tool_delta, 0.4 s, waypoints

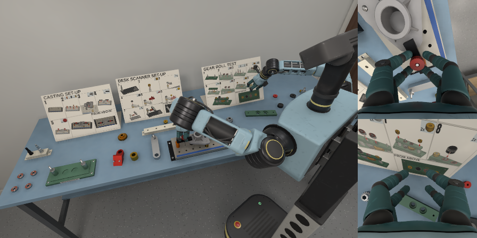R 424 742 1082, -20 87 44, 91 0 41, 32, tips 19 -24 131, 19 24 131, -19 24 131, -19 -24 131. L -41 798 728, 0 100 0, -24 0 -97, 18, tips 18 17 131, 19 -17 131, -19 -17 131, -19 17 131. Base. Camera 1740, -6 67 74, 100 9 0

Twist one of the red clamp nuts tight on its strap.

R500500500500500500501i500500500m500501500r500500500 L499501499500500505482t500491500i500508500m500509500r500492500 B500500500
